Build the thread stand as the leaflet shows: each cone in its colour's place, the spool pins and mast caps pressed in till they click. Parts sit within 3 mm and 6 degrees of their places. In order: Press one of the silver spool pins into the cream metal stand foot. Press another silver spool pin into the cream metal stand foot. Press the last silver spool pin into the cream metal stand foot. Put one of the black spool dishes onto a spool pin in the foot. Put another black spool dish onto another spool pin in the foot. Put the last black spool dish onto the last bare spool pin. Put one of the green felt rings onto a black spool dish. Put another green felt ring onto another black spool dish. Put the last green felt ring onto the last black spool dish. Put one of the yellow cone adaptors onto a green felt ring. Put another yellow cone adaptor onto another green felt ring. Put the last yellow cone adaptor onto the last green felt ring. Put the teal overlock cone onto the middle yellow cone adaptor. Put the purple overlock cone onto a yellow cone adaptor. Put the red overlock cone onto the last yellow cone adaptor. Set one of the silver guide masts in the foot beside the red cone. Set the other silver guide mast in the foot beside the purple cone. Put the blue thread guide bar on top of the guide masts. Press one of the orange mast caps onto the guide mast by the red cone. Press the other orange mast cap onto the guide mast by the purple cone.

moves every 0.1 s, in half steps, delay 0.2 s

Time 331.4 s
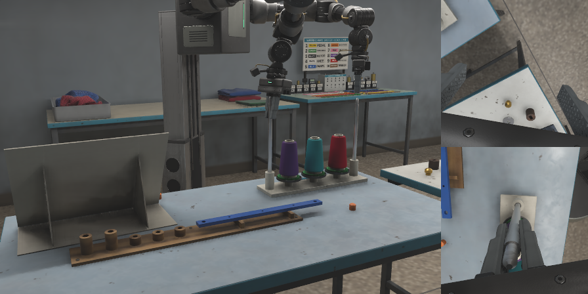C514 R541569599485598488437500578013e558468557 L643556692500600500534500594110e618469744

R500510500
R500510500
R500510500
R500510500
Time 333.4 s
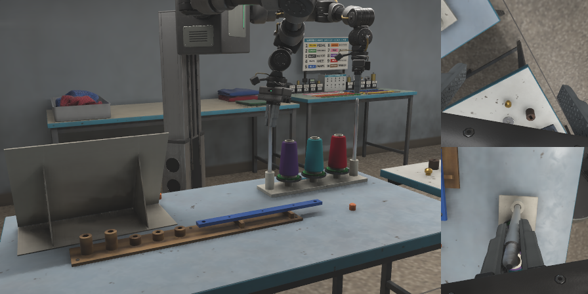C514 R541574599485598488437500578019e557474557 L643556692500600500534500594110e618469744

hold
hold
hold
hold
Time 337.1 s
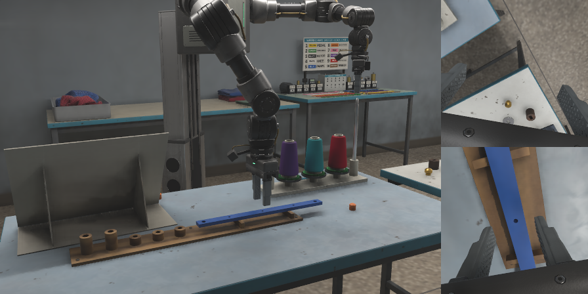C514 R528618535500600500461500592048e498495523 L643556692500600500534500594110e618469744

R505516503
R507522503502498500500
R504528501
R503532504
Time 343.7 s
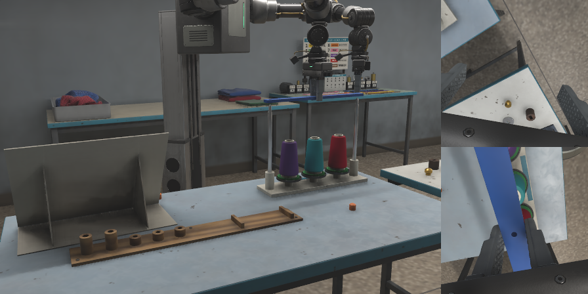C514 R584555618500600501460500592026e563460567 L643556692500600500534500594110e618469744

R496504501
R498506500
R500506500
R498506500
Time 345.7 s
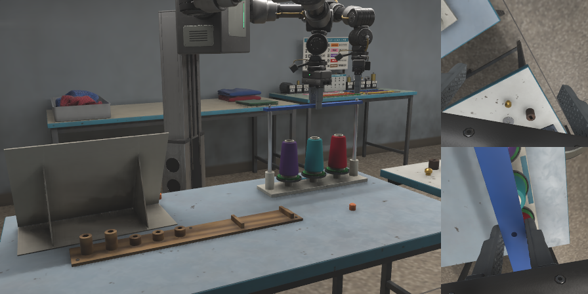C514 R583563618500600500460500592026e564466568 L643556692500600500534500594110e618469744

R498504500
R500500500
hold
hold
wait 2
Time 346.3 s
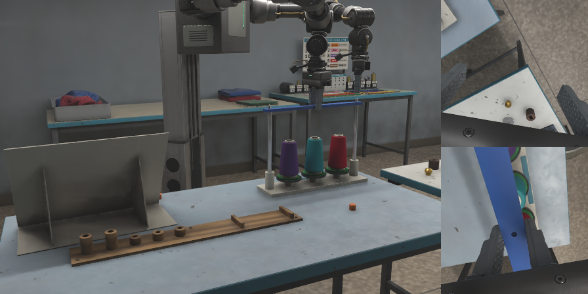C514 R583563618500600500460500592026e564466568 L643556692500600500534500594110e618469744

hold
R498500500500500500524
hold
hold
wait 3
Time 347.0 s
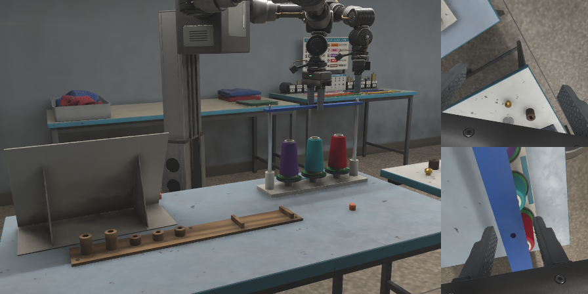C514 R583563618500600500460500592050e564466568 L643556692500600500534500594110e618469744

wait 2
R500480498500500500494
R501460494
R508454474
R516460451502504498500
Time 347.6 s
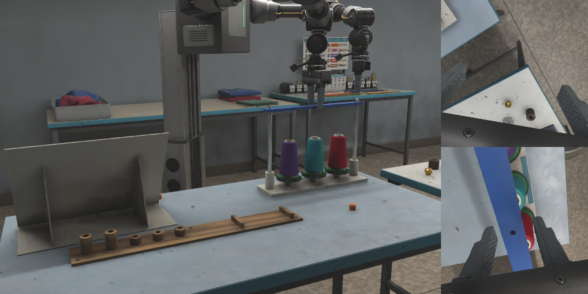C514 R583559618500600501460500592044e563463567 L643556692500600500534500594110e618469744

R522482429501506496500
R526506416501506496500
R528532416501506496500
R526550425501506494500e473526462
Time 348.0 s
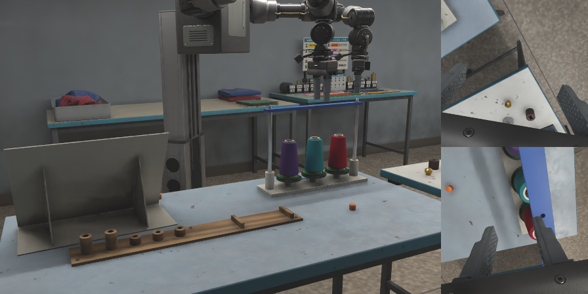C514 R589556602503600502464500593044e557460557 L643556692500600500534500594110e618469744

R521562433501506494500
R514566439501506494500
R514568441501506494500
R516566442501506494500
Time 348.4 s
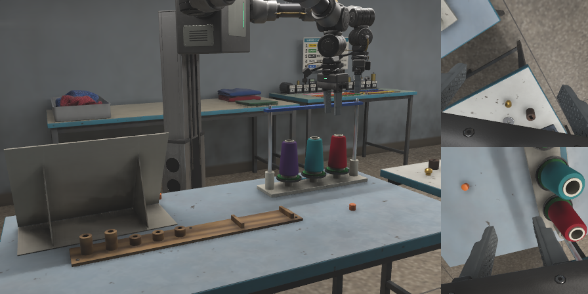C514 R592568589506600502467500594044e551468549 L643556692500600500534500594110e618469744

R514570443501506494500
R512574443503506491500
R512574443503504491500
R514572443501504494500e487544496
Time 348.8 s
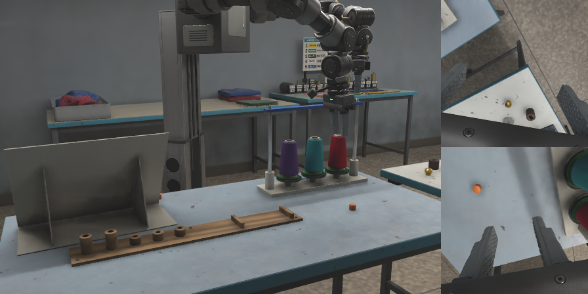C514 R596583576511599503471500596044e546479545 L643556692500600500534500594110e618469744

R517570444501506494500e492542503
R519568448501506492500
R516572453501506494500
R513578457501506494500
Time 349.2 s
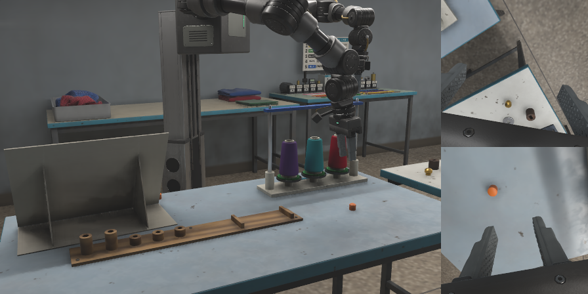C514 R599598564515599504475500597044e544489545 L643556692500600500534500594110e618469744

R507584472
R504588487
R504574499
R505552503
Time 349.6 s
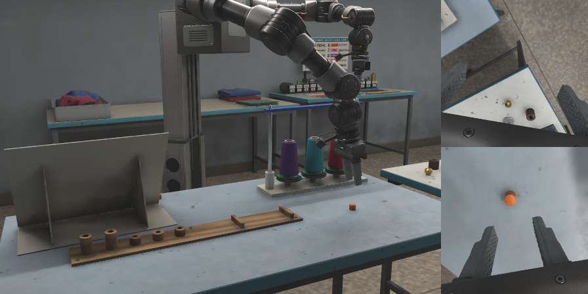C514 R601616557518598504477500597044e544504552 L643556692500600500534500594110e618469744

R503526504
hold
hold
hold
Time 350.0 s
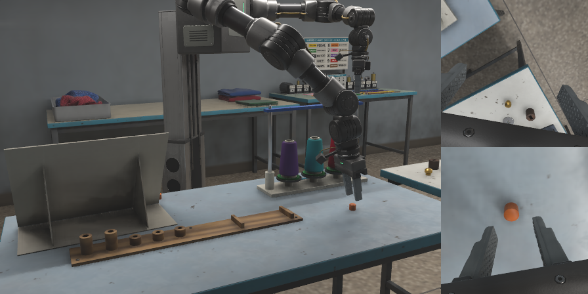C514 R602623557518598504477500597044e545510557 L643556692500600500534500594110e618469744

R500500500
hold
hold
hold
R498504500
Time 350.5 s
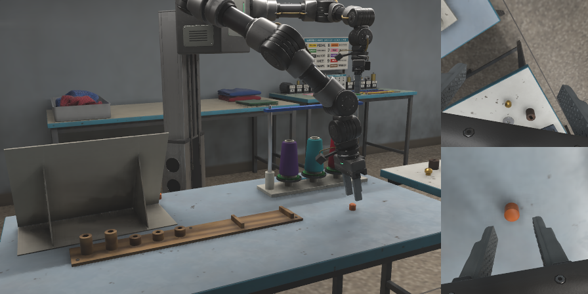C514 R602623557518598504477500597044e545510557 L643556692500600500534500594110e618469744

R496508499
R495512497
R497514494
R497518496
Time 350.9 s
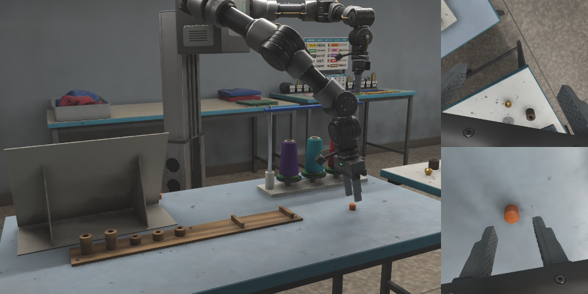C514 R601625557518598504477500597044e545511558 L643556692500600500534500594110e618469744

R498518498
R498518498
R500518498
R498516500
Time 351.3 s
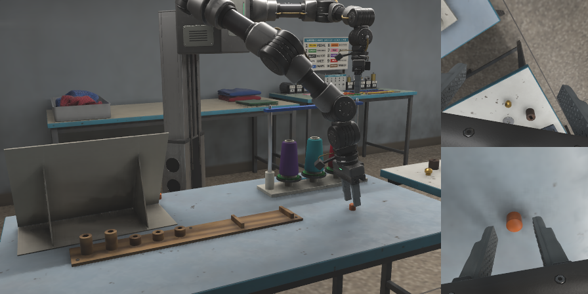C514 R601628556518598504477500597044e545515561 L643556692500600500534500594110e618469744

R500510500
R500506500
hold
hold
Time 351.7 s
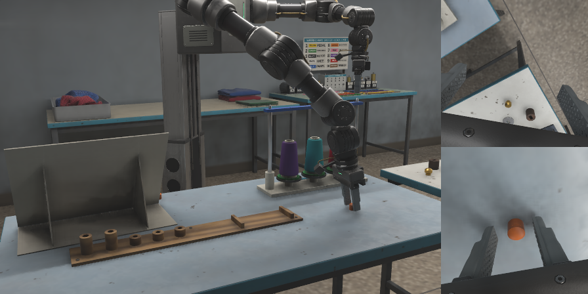C514 R600632556518598504477500597044e545518564 L643556692500600500534500594110e618469744

hold
hold
R500498500502500500460
R500498500502500500460
R500500500500500500460
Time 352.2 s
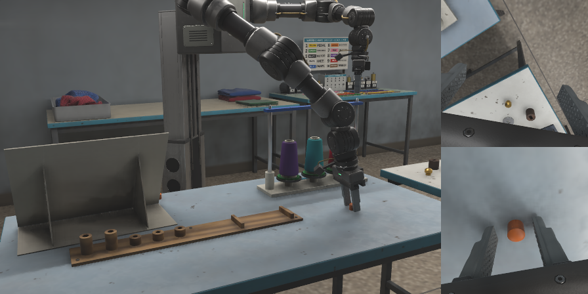C514 R600632556518598505477500597038e545518564 L643556692500600500534500594110e618469744

R500500500500500500469
hold
hold
hold
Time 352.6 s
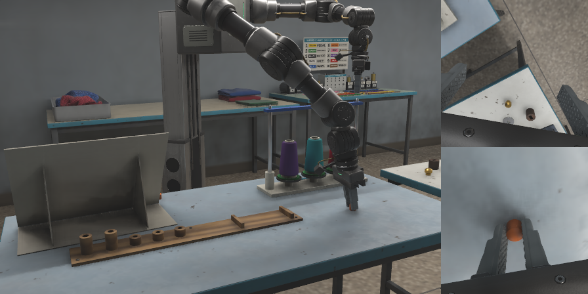C514 R600632556518598505477500597019e545518564 L643556692500600500534500594110e618469744

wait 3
R498480500
R498456500e500450451
R505432505500498500500e503430445
R511418516e504426453
R518412531500496500500
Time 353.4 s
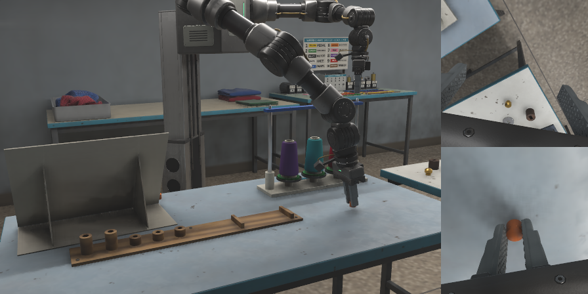C514 R600625556519598504477500597019e545509556 L643556692500600500534500594110e618470744

R521416541500494502500
R526418546500492502500
R531418547500492500500
R530418546500492500500e523442506
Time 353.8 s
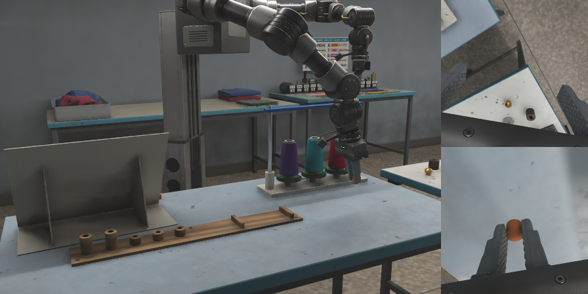C514 R604607563518598505474500597019e547495550 L643556692500600500534500594110e618470744

R530418544502492502500e526442510
R528420544502492502500e524446512
R526420544500492502500
R528418544500492500500
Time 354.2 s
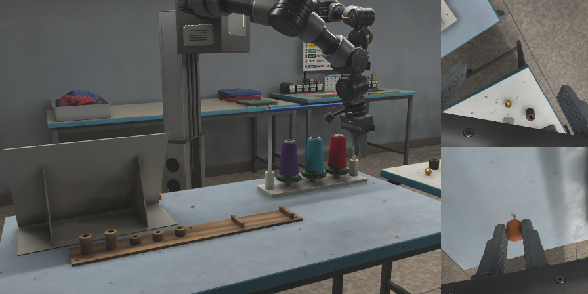C514 R611589573518598507468500595019e552483552 L643556692500600500534500594110e618470744

R524422547500494500500
R523424551500494500500
R522430555500492500500
R524434559e526456534
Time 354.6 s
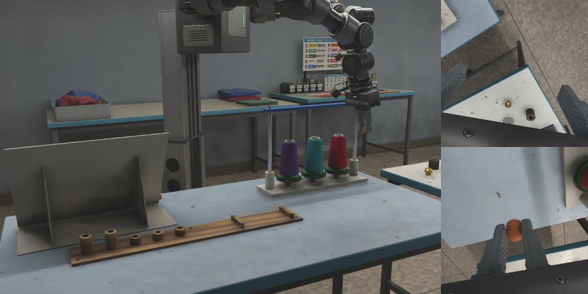C514 R616572583518598507463500593019e556473555 L643556692500600500534500594110e618469744

R525438561e527454540
R521440565
R520444572
R518452578
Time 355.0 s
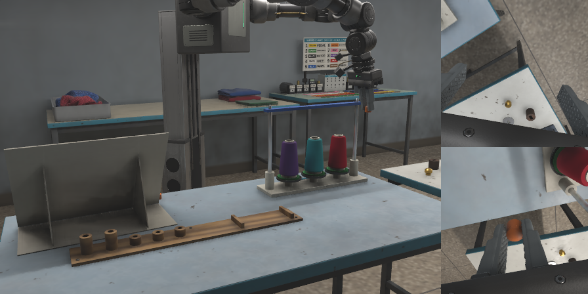C514 R622558596518598508461500592019e561463563 L643556692500600500534500594110e618469744

R514458581
R507468588
R501478597
R495490598e523492565
